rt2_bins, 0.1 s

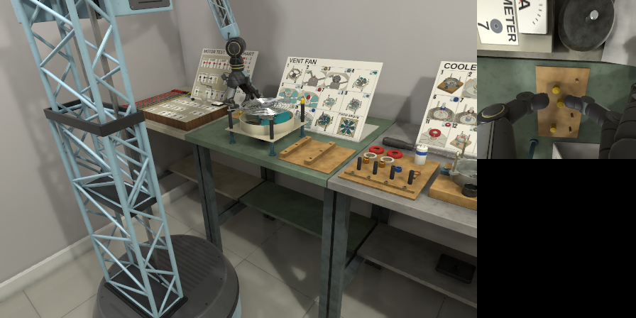R 632 27 845, -1 0 -100, 100 -8 -1, 23, tips 0 -24 158, 30 125 157, 0 22 160, -30 125 157. Camera -541 -924 1322, 68 58 -45, 61 -79 -8

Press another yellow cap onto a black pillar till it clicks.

0 128 128 127 128 128 128 217 128 128 128 128 128 128 128 128 128 128 128 128
